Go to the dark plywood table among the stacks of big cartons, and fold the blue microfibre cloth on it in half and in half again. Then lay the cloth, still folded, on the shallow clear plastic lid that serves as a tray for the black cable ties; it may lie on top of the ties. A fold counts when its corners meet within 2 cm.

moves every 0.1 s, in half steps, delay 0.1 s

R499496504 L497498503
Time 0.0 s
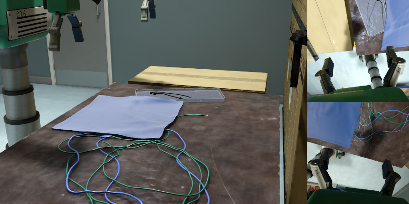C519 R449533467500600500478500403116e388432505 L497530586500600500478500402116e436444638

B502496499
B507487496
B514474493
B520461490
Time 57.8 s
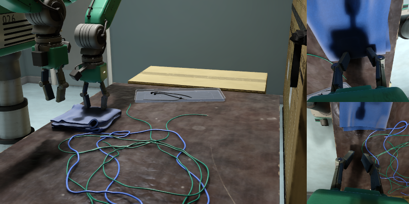C519 R438566467500600500589500455022e395472406 L455589512500600500404500528044e473481575

hold
hold
L499502504500500500490
L499504504500500500490
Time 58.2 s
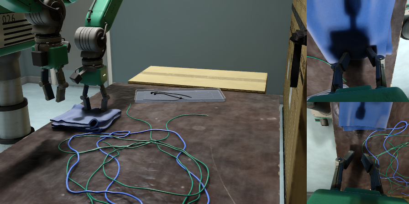C519 R438566467500600500589500455022e395472406 L455590512500600499404500528044e473481575

L499504504500500500490
hold
hold
L499502504500500500490
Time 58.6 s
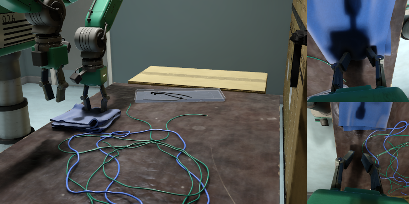C519 R438566467500600500589500455022e395472406 L455590512500600499404500528035e473481575

L499502504500500500490
L499502504500500500490
L499502504502500501490
hold
L499502504500500500490
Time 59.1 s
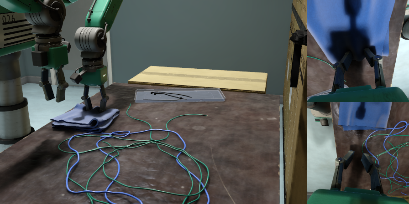C519 R438566467500600500589500455022e395472406 L455590512500600500404500528026e473481575

L499502504500500500490
L499502504500500500490
L499502504500500500490
L499502504500500500492
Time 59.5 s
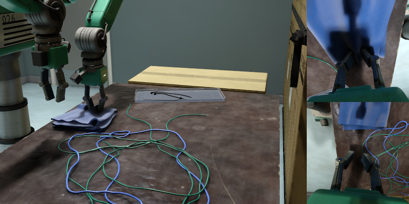C519 R438566467500600500589500455022e395472406 L455590512500600500404500528016e473481575

L499502504500500500492
L499502504500500500492
hold
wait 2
L496476499
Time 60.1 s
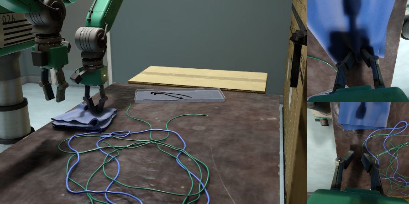C519 R438566467500600500589500455022e395472406 L455590512500600499404500528015e473481575

L496448494
L493422489e491466514
L493406485e491464518
L491398482e488462515
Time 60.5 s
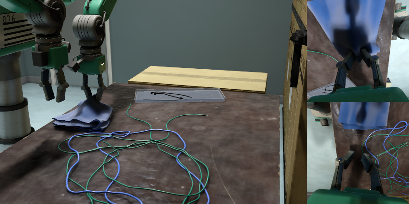C519 R438566467500600500589500455022e395472406 L454576510500600499404500528014e471474578

L496396482e486464514
L508402488e491470520
L529410497e497478527
L558434516e510490537
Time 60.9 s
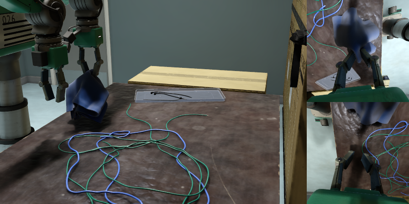C519 R438566467500600500589500455022e395472406 L455558507500600500404500528014e469467582

L582460531e522506546
L596478540e526516547
L597486545e525518545
L597488545e522518540
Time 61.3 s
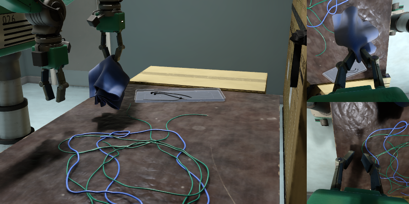C519 R438566467500600500589500455022e395472406 L473550513499600499404499528014e472467592

L595488544501498498500e520520534
L595492542501496498500e519524530
L595494542501494498500e517524525
L595498542501488498500e514524520
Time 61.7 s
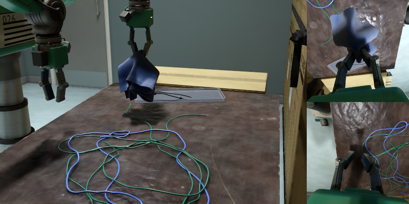C519 R438566467500600500589500455022e395472406 L497548522499600500403499526014e478472603

L595500544501484498500e514526514
L595502544501480498500e514528509
L595506542498478499500
L594508541498478499500
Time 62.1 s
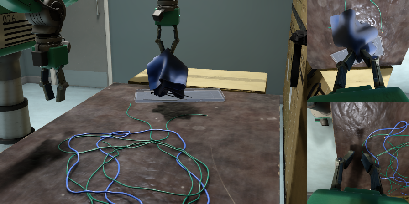C519 R438566467500600500589500455022e394472406 L518549531499600500401499513014e481477606

L593510543501480498500
L587522548501482498500
L574538549501484498500
L543560551e516548514
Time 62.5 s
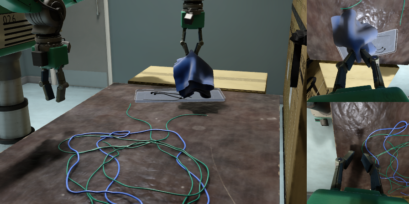C519 R438566467500600500589500455022e394472406 L537555541499600500400499500014e483484605

L512574555499496497500
L497566573
L494548589
L495546594
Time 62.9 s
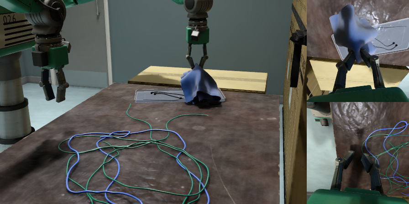C519 R438566467500600500589500455022e394472406 L539569555500600499400500498014e485489618

L494556589e504528561
L496558573e504536548
L496556560
L497542544
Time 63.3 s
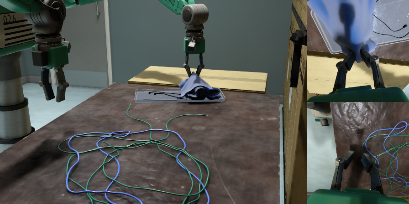C519 R438566467500600500589500455022e394473406 L538582571500600499400500498014e485494630

L496530530
L497514516
L498502506
hold
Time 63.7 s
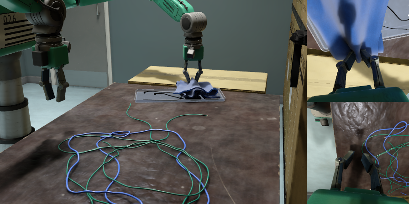C519 R438566467500600500589500455022e394472406 L538586575500600499400500498014e485496632

hold
R497498501
hold
L497496501500500500538
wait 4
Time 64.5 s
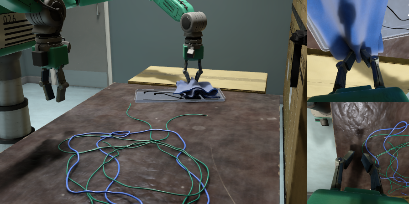C519 R438566467500600500589500455022e394472406 L538586575500600499400500498022e485495632

hold
hold
hold
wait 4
L498484499
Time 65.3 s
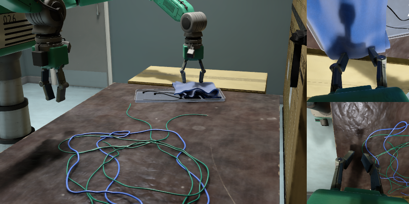C519 R438566467500600500589500455022e394472406 L538586575500600499400500498052e485495632

L498460499
L492438499
L480426497
L461428490e487462512
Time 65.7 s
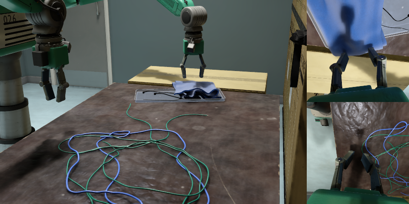C519 R438566467500600500589500455022e394472406 L537577575500600499400500498052e483489634

L441440481e486466514
L431452478e488470511
L433460480
L442468484
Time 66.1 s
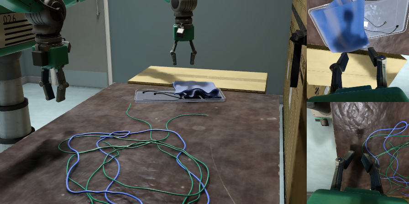C519 R438566467500600500589500455022e394472406 L525565571501600499400500498052e479481638

L454476486
L469484491
L484492497
hold
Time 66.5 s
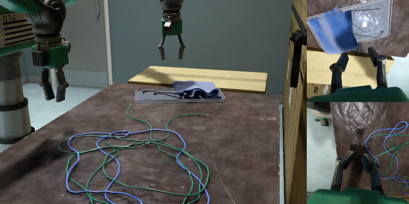C519 R438566467500600500589500455022e394472406 L517561569500600500400500498052e478477639

hold
L519506483500500500461
L538516465
L551524452
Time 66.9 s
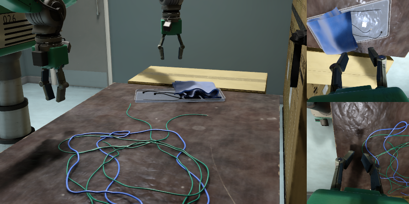C519 R438566467500600500589500455022e394472406 L520562566500600499400500498052e480479634

L555526447e527542429
L555528447e526550426
L553532453e522550427
L546540459e518552432
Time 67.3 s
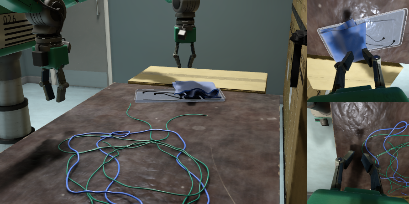C519 R438566467500600500589500455022e394472406 L532569555499600500400499498013e485488619

L538546469e514554441
L528546482
L516538491
L505528498
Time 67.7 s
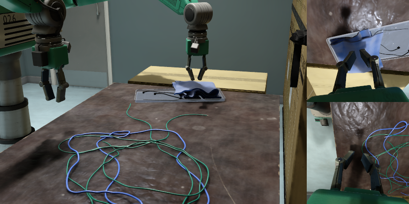C519 R438566467500600500589500455022e394472406 L540579549499600500400499498013e487497610

L497520501
L495518502
L493518502
L493518502
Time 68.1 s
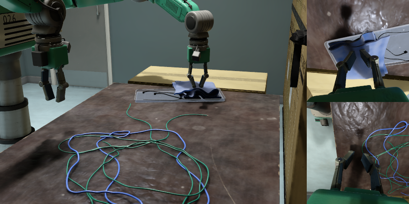C519 R438566467500600500589500455022e394472406 L540584548500600500400500498013e487499609

L490516503
L490516503
L490516503
hold
